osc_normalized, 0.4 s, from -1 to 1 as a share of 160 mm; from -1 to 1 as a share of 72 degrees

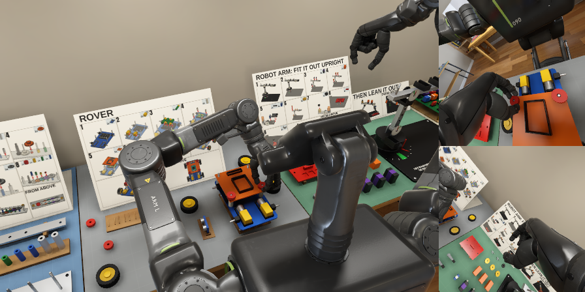R 461 -351 410, 0 0 -100, 91 42 0, 17, tips 15 24 124, 15 69 126, 7 44 74, -10 40 66, -21 40 59. L 389 -57 102, 0 0 -100, 88 47 0, 17, tips 15 -29 124, 25 -61 126, 6 -63 125, -10 -43 56, -22 -42 51. Base. Camera -156 249 758, 73 -23 -64, -30 -95 0

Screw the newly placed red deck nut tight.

[0.000, -0.001, 0.000, 0.000, 0.000, 0.000, 0.63, 0.000, 0.000, 0.000, 0.000, 0.000, 0.000, 0.000, 0.000, 0.000, 0.000, 0.000, 0.000, 0.000, 0.000, 0.000, -0.006, -0.001, 0.000, 0.002, 0.005, -0.427, 0.95, 0.000, 0.000, 0.000, 0.000, 0.000, 0.000, 0.000, 0.000, 0.000, 0.000, 0.000, 0.000, 0.000, 0.000, 0.000, 0.000, 0.000, 0.000]
